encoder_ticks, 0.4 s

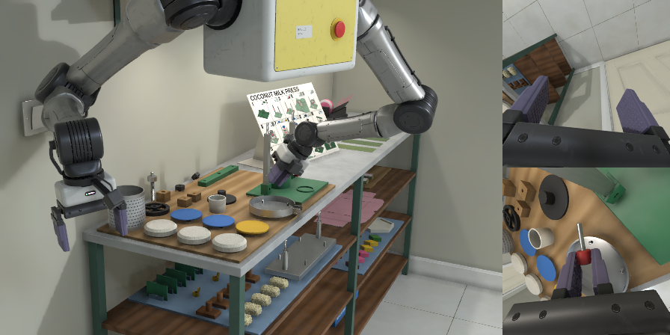R joints -28 35 -1 106 48 -42 26, 312 -363 99, 50 28 -82, -29 -83 -47, 17. L joints 59 7 133 135 133 91 8, 56 447 228, -1 -9 -100, 30 95 -9, 94. Torso joints 630. Base. Camera -874 1055 668, 65 -71 -28, -74 -67 2
1724,2446,2040,3251,2594,1569,2339,17,2715,2132,3559,3580,3557,3079,2137,94,630,0,0,2048

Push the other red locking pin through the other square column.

1738,2548,1948,3163,2545,1646,2129,10,2716,2132,3559,3580,3557,3079,2137,94,630,0,0,2048
